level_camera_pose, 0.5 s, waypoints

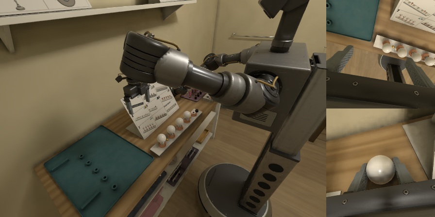R -33 697 1192, -70 47 53, 60 0 80, 51. L -143 399 586, 0 100 0, 58 0 82, 110. Base. Camera 722, -4 59 81, 100 7 0
R492674548430547553560500580051 L464600397500600500558500582110 B500500500

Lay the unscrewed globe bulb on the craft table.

R492675548430547553560500580047
